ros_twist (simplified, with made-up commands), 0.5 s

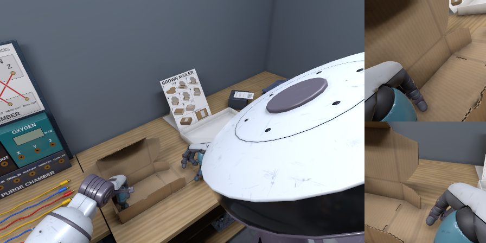R 609 -170 55, 0 49 -87, 100 0 -1, 46, tips 22 12 152, 22 104 153, 8 54 93. L 669 111 23, -3 -8 -100, -91 42 0, 20, tips 21 -29 153, 22 -86 154, 9 -55 93. Base. Camera 16 202 808, 70 -42 -57, -56 -82 -9

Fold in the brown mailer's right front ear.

right_twist: {linear: {x: 0.003, y: 0.001, z: 0.000}, angular: {x: 0.00, y: 0.00, z: 0.00}}
right_gripper: {position: 0.046}
right_thumb: {thumb_x: 0.000, thumb_y: 0.000, thumb_z: 0.000}
right_index: {index_x: 0.000, index_y: 0.000, index_z: 0.000}
right_middle: {middle_x: 0.000, middle_y: 0.000, middle_z: 0.000}
left_twist: {linear: {x: -0.001, y: -0.001, z: 0.000}, angular: {x: 0.00, y: 0.00, z: 0.00}}
left_gripper: {position: 0.000}
left_thumb: {thumb_x: 0.004, thumb_y: -0.029, thumb_z: -0.008}
left_index: {index_x: 0.005, index_y: 0.028, index_z: -0.007}
left_middle: {middle_x: 0.000, middle_y: 0.001, middle_z: -0.013}
cmd_vel: {linear: {x: 0.000, y: 0.000}, angular: {z: 0.000}}
